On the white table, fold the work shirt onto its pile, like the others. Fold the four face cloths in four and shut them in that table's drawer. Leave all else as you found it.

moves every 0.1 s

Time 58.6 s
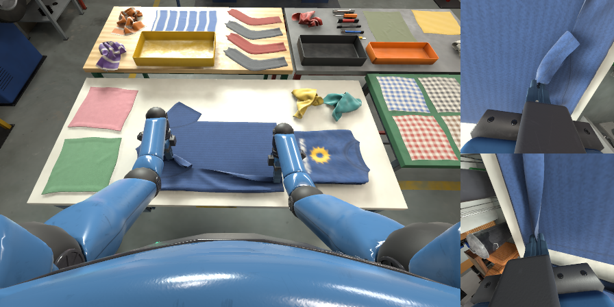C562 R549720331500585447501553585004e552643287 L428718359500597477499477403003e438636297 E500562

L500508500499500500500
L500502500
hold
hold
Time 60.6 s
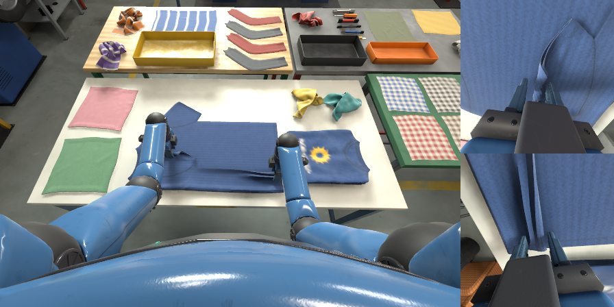C562 R549720339500599489501511599043e552651266 L428720368500600499499499400039e439640292 E500562

R500499515507500500500 L500499514505500500505
R501498517506500500500 L500498516504500500500
R501497518505500500504 L500496517504500500500
R500496516504500500500 L501496514503500500500
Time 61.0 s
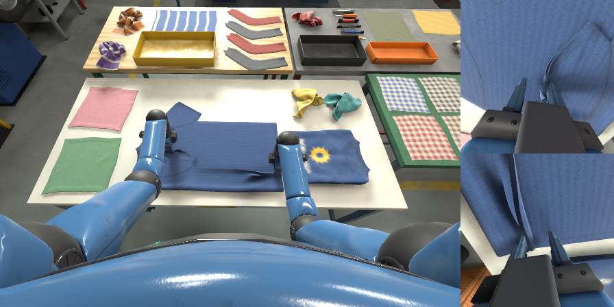C562 R549719346500600498501502600047e552650268 L428719375500600505499505400044e438638295 E500562

R500497511503500500500 L501497510502500500500
R500498505 L500498505
L500499501501500500504
hold
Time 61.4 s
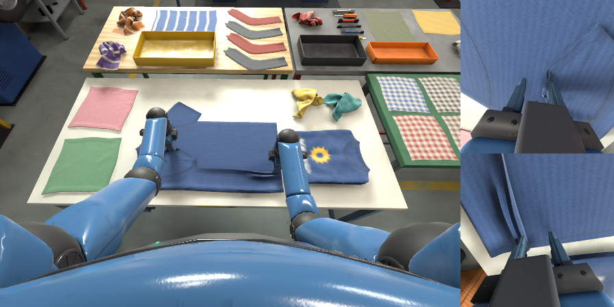C562 R549719349500600500501500600047e552650270 L429719377500600507499507400045e438637297 E500562

R500500500
L500500500500500500497
hold
hold
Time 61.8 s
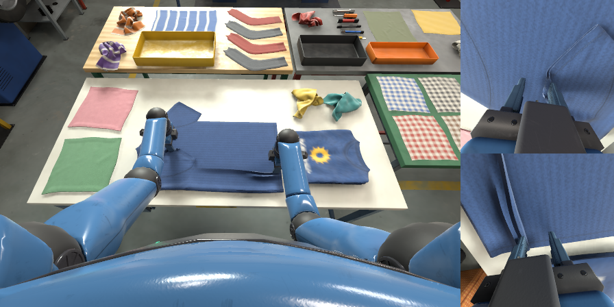C562 R549719349500600500501500600047e552650269 L429719377500600507499507400047e438637297 E500562

hold
R500500504 L500500505
R500501510500500500503 L500501511
R501501515 L501501517501500500500
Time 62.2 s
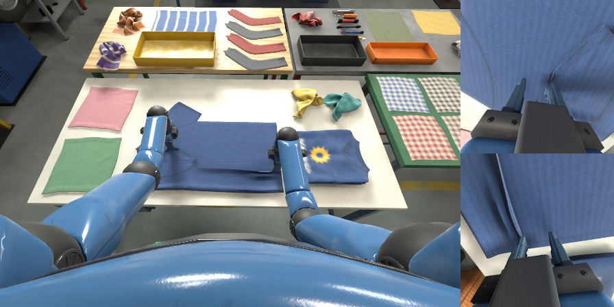C562 R549719351500600500501500600047e552649272 L429719380500600507499507400045e438634301 E500562

R501501518500500500497 L502501520502501500497
R500498518 L503498519502503500507
R500495516501500499495 L503494516502504500500
R500490514 L504490513502506500500
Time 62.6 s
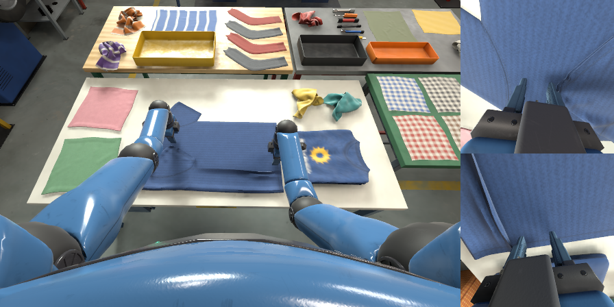C562 R549718359500600500501500600045e552646279 L430718388500599510494510401042e438626309 E500562

R500485512500500500491 L504485511502507501500
R501480512 L504480510502507501500
R501478511 L505478509502506501497
R500480508 L504480506502505500507
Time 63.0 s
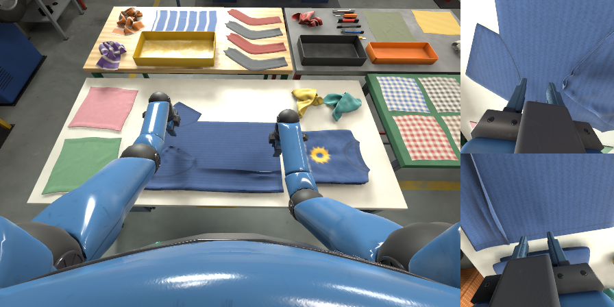C562 R550710364500600500501500600041e552644284 L432710392500599513485513402042e439626309 E500562

R500484505 L503485503501504500500
R500491502 L501492501
hold
hold
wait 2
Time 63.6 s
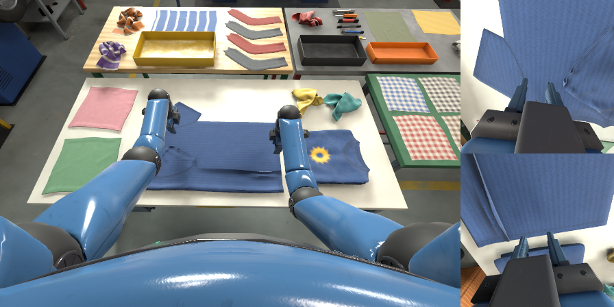C562 R550706365500600500501500600041e552644285 L432706393500599514481513403039e439627308 E500562

L500499500 B501501499
B506503496
B513505491
B519508487
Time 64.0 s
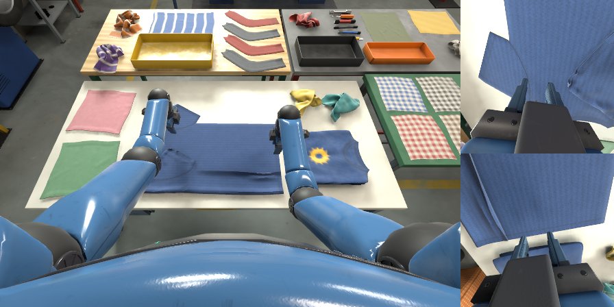C562 R550706366500600500501500600041e552644286 L432706394500599514481514403039e439628308 E500562

B523510484
B526511482
B528511481
B527511481
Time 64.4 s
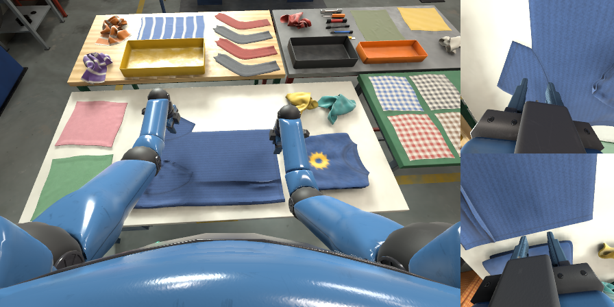C562 R550706365500600500501500600041e552644284 L433706393500599514481513403039e440627305 E500562

B525511482
B521509485
B516507488
B510504493
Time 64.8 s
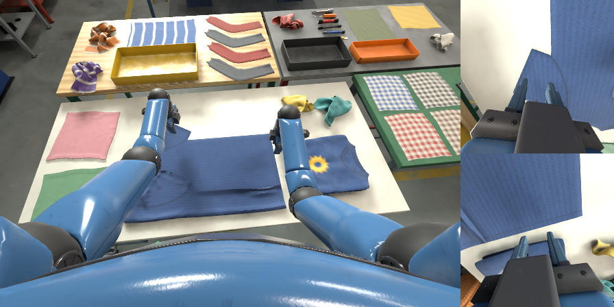C562 R550707365500600500501500600041e552644284 L433707393500599513481513403039e439627306 E500562

hold
hold
hold
hold
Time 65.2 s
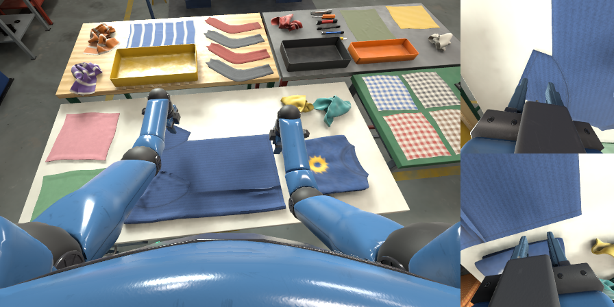C562 R550706366500600500501500600041e551644286 L432706393500599514481514403039e439628309 E500562

Re500503500 Le500504499
R499500501e500507500 L499500501e500509498
R500499501e500510500 Le500513497
Re500512500 Le500515497
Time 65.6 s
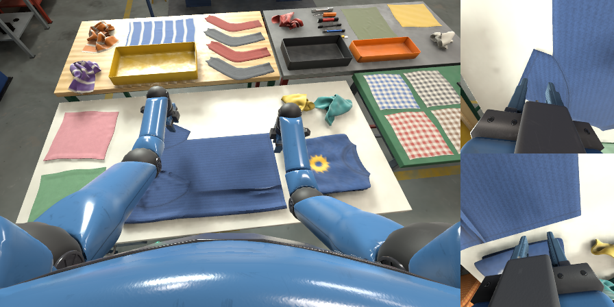C562 R550704365500600500501500600041e552644285 L432704393500599514481513403039e439628307 E500562

Re500515501 Le500518497
Re500517501 Le500520498
Re500518501 Le500520498
Re500518502 Le500520499
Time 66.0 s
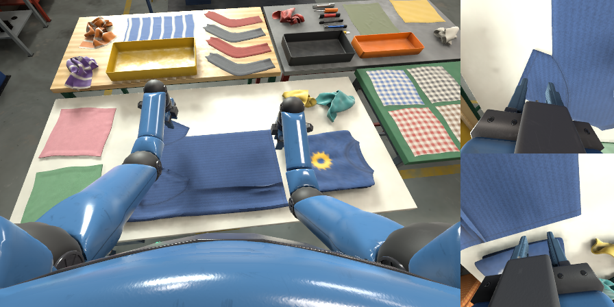C562 R550695366500600500501500600041e552643286 L432695393500599514481514403039e439629306 E500562

Re500518503 Le500520499
Re500518503 Le500520500
Re500518503 Le500519501
Re500518504 Le500519501
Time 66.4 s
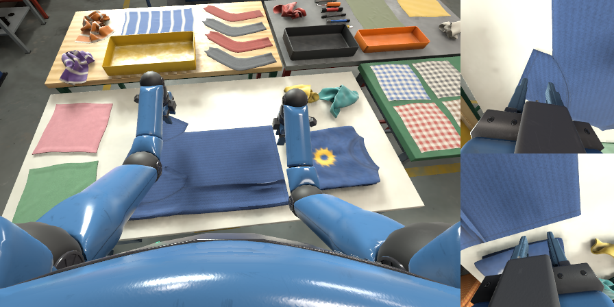C562 R550686366500600500501500600041e552642287 L432686393500599514481513403039e439629305 E500562

Re500518504 Le500519502
Re500516504 L500500500e500516502
Re500513504 Le500513502
R500501500e500510503 Le500510502
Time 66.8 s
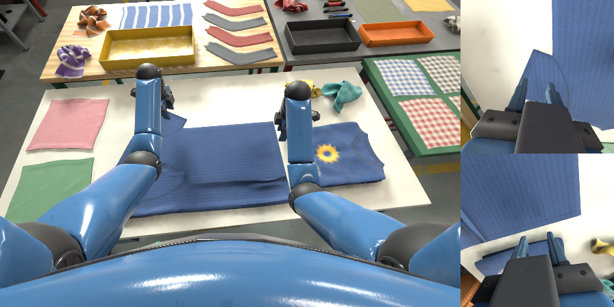C562 R550679365500600500501500600041e552642288 L432679393500599514481513403039e439629306 E500562

Re500508502 Le500508501
R500500499 L500500500
hold
hold
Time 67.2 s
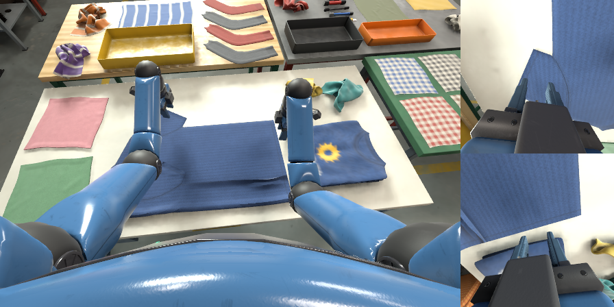C562 R550677365500600500501500600041e552642289 L432677393500599514481513403039e439629306 E500562

hold
hold
R500501500e500503501 L500502500e500503500
R500507500e500508501 L500507500e500509500
R500514500e500515500 L500514500e500515500
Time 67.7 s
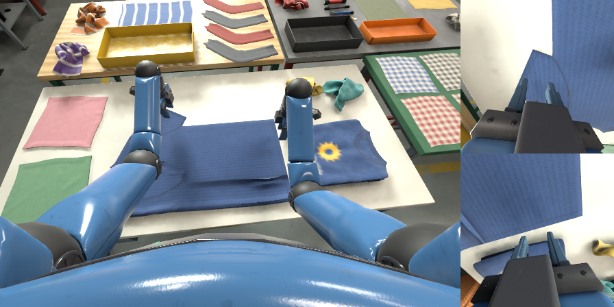C562 R550677366500600500501500600041e552641289 L432677393500599514481514403039e439628306 E500562

R500519500e500519500 L500518500e500519500
R500518500e500519500 L500518500e500519500
R500512500e500514500 L500513500e500514500
hold
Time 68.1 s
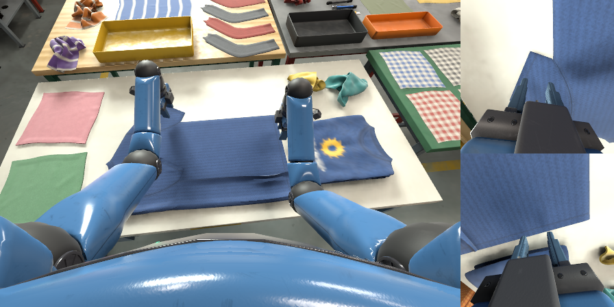C562 R550677365500600500501500600041e552642289 L432677393500599513481513403039e439629306 E500562

hold
R500500499
hold
hold
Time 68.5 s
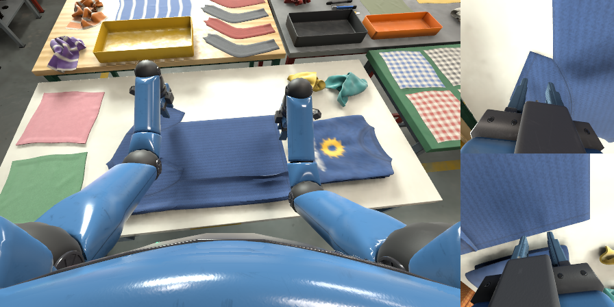C562 R550677365500600500501500600041e552642289 L432677393500599514481513403039e439629306 E500562

R498501505500499500500 L500501501499501500500
R496501510 L499501503498503500500
R494501516500498500500 L497501505498505500500
R492502520500497500500 L496502506497506501500
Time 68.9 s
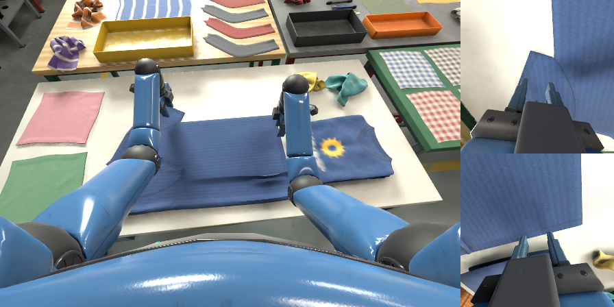C562 R548677371500600500498500600041e551640293 L431677395501599511476510403039e439627309 E500562

R491502521500497500500 L496503507496507501500
R492502521500497500504 L497502508497507500505
R492502522501497500500 L497502507497506500500
R492502522501497500500 L497502506497506501500
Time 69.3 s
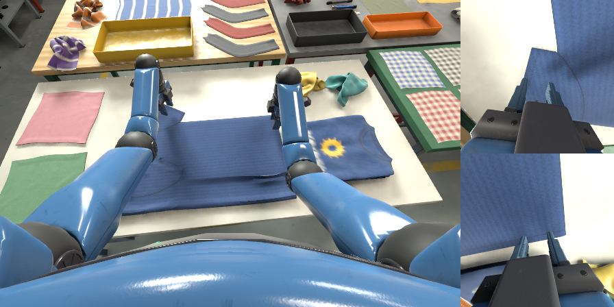C562 R544679381500600500494500600041e549634301 L430679398501600505466505406045e438620315 E500562

R492502521500497500500 L496502507497507501500
R492502520500497500497 L497502507497507501497
R494501517 L497501505497505500500
R496500512501498500500 L498501503498503500500
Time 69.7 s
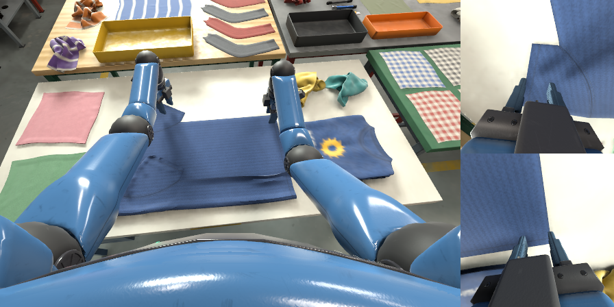C562 R541680389500600499490501599045e547627309 L428680400500600500458500409043e437611321 E500562

R498500506 L499500502499502500507
hold
hold
hold
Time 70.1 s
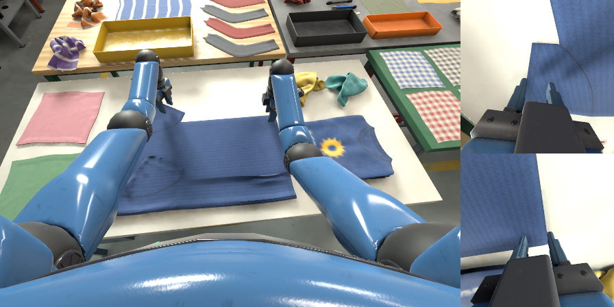C562 R540680390500600500489500599042e547626310 L428680401500600499457500410041e437609323 E500562

hold
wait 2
R500502500 L501502500
R501505501 L501504500
R501507502 L501507501
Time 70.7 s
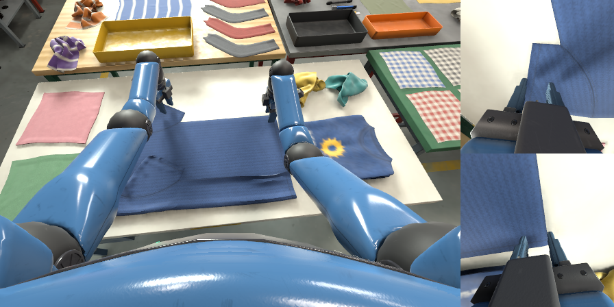C562 R540681390500600500489500599042e547626310 L429681401500600500457500410041e437608323 E500562

R502509502 L501509502
R502508502 L501508502
R501505502 L500505501
L500502500
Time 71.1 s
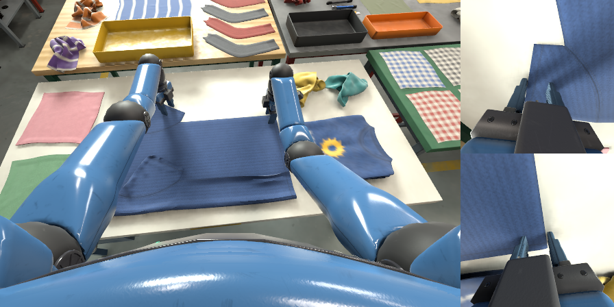C562 R541684391500600500489500599042e547625311 L429684402500600499457500410041e437603325 E500562

R500500500
hold
hold
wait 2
R500501499 L500501499
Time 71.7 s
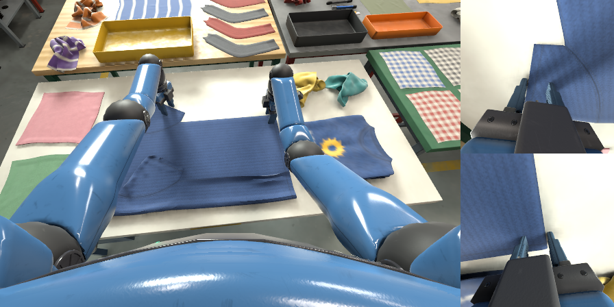C562 R541685391500600500489500599042e547625311 L429684402500600499457500410041e437603326 E500562

L500502500
R500502500 L500502500
hold
R500502500 L500503500
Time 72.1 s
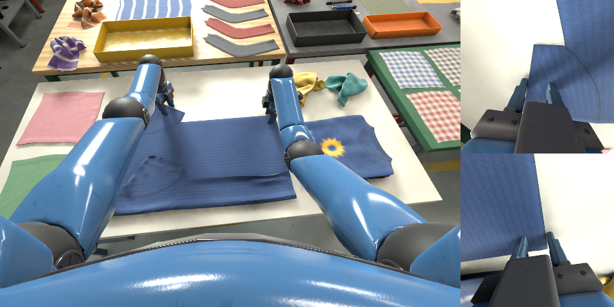C562 R541685391500600500489500599042e547625312 L429685402500600499457500410041e436602327 E500562

hold
hold
R500503500
R500503500500500500487 L500504500500500500490
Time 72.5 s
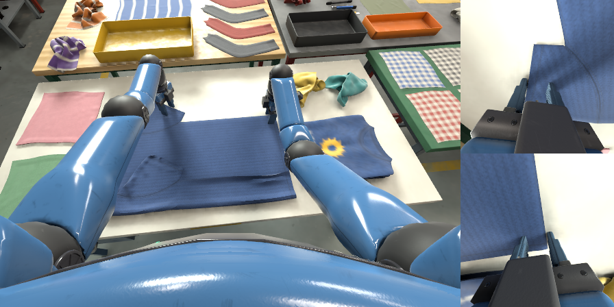C562 R541685391500600500489500599042e547625312 L429685402500600499457500410041e436601327 E500562

L500504500500500500490
L500504500500500500490
hold
R500503501500500500497 L500504501501500500494
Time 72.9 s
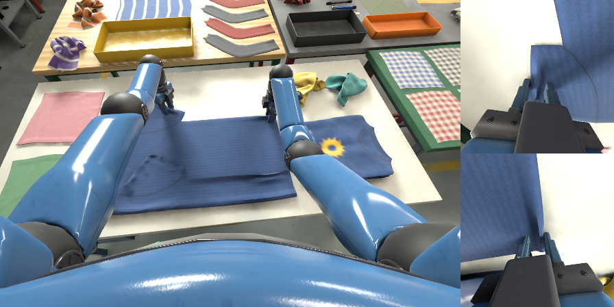C562 R541685391500600500489500599026e547625312 L429685402500600499457499410032e436599328 E500562

hold
hold
hold
R500504501
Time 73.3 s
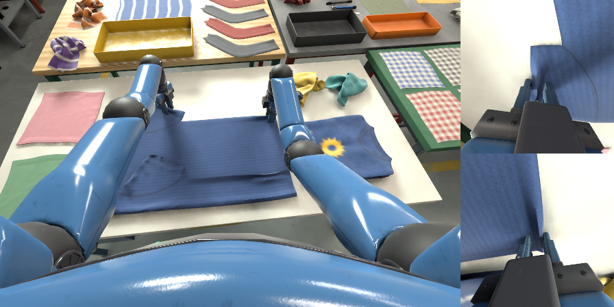C562 R541685391500600500489500599026e547625312 L429685402499600500457499410027e437602327 E500562

hold
R500503501500500500505
hold
R500504501500500500490 L501504501500500499490
R500504501500500500490 L501504501500500499490
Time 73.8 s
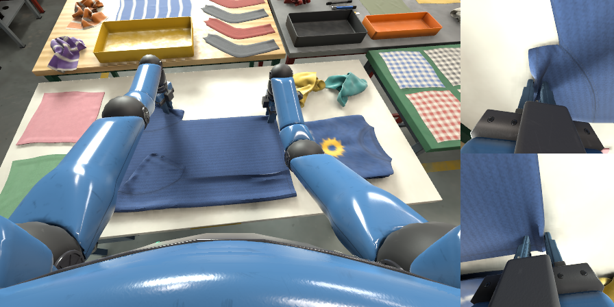C562 R541685391500600500489500599031e547624312 L429685402500600500457500410017e436601327 E500562

R500503500500500500490 L500503500500500500496
R500503500500500500490 L500504500
R500504501500500500497
hold
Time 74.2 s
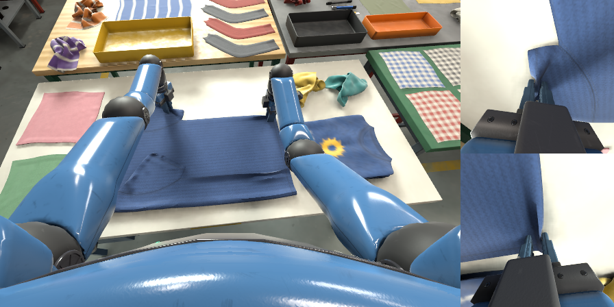C562 R541685391500600500489500599015e547624312 L429685402500600500457499410014e437601327 E500562

hold
hold
R500503500500500500493 L500504501500500500493
R500504500500500500493 L500504501500500500493
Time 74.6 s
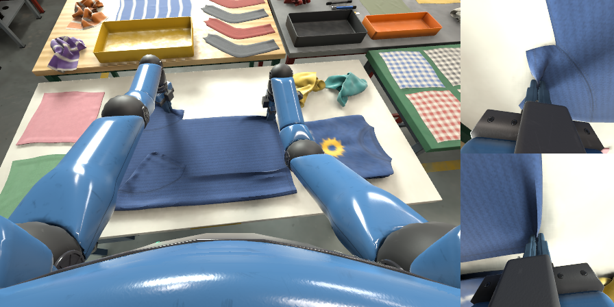C562 R541685391500600500489500599006e547624312 L429685402500600500457500410005e437600328 E500562

hold
hold
L500505500
R500503500500500501490
R500504500
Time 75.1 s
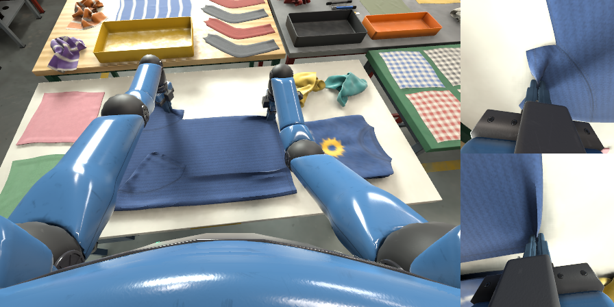C562 R541685391500600500489500599006e547625312 L429685402500600500457500410006e436600328 E500562

R500504500500500500500
hold
hold
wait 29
L500506500
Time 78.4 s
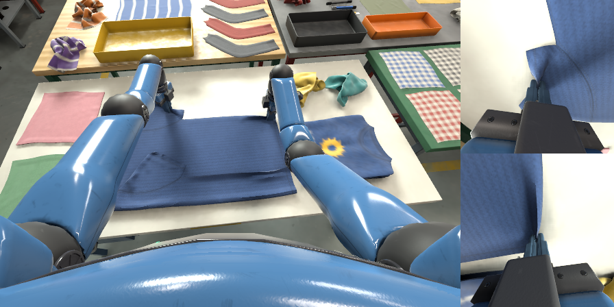C562 R541685391500600500489500599005e547625312 L429685402500600500457500410006e436600328 E500562

hold
L500505500
hold
hold
hold
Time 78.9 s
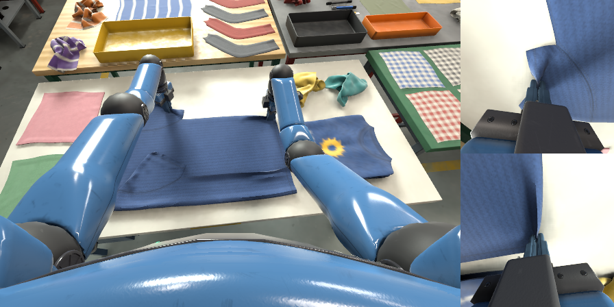C562 R541685391500600500489500599005e547625312 L429685403500600500457499410006e436599328 E500562

L500504500
hold
hold
L500505500
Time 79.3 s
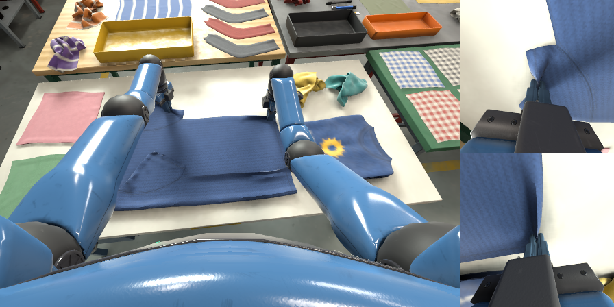C562 R541685391500600500489500599005e548625312 L429685402500600500457500410006e437600328 E500562

hold
hold
hold
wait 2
R500502500501500500500 L500502501503500499500
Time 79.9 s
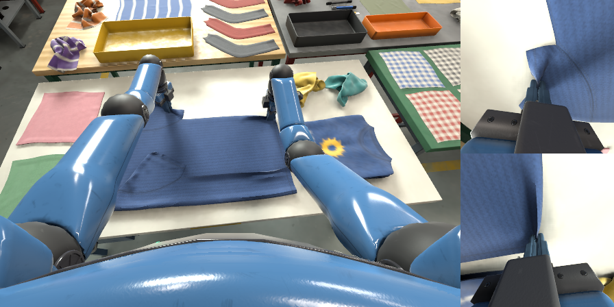C562 R541685391500600500489500599005e547625312 L429685403500600500457500410005e436600328 E500562

R500499499502500500500 L501498498505499499500
R500494497503500500500 L501488493506498499500
R501490496503500500500 L501477491506497499500
R501487495503500501500 L501471489507496499500
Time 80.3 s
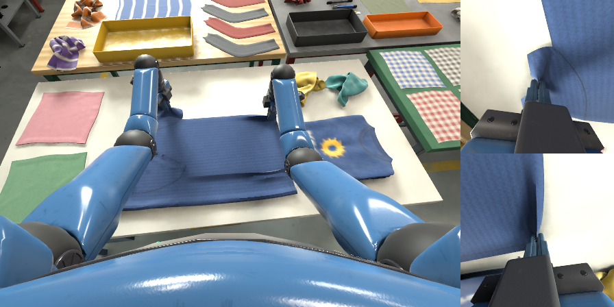C562 R541682390500600504489496599005e548628307 L429680400501600508459508409005e437619315 E500562

R501487494504501501500 L501469487507496499500
R501488493505501500500 L501472485507495499500
R500490492506500500500 L501476483508492499500
R500491491506499501500 L502479479509490499500
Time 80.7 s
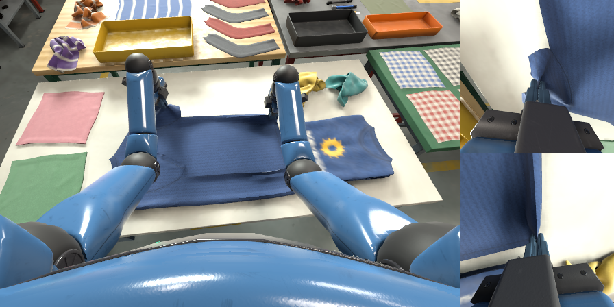C562 R542677386499599513489487599005e548634302 L430666392501598522469521407005e438630305 E500562

R501491489506500501500 L503480475509490500500
R502492488507500501500 L503482473508490500500
R502494488507500501500 L503485472508490499500
R501495488507500501500 L503488471508490498500
